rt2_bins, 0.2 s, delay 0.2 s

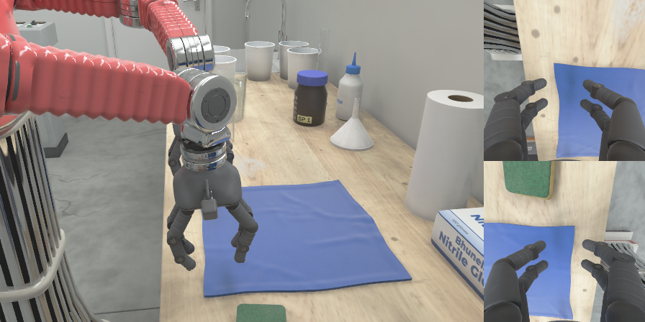R 480 -422 957, 6 1 -100, -100 0 -6, 56, tips 18 -36 147, 18 36 147, -18 36 147, -18 -36 147. L 479 -180 959, 6 0 -100, 100 0 6, 56, tips 18 36 146, 18 -36 147, -18 -36 147, -18 35 147. Camera 443 -933 1353, 14 89 -44, 99 -15 1

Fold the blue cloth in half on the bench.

0 129 129 117 128 128 128 178 128 131 128 128 126 128 128 126 128 128 130 128 129 129 117 128 128 128 181 128 123 128 128 130 128 128 130 128 128 128 128
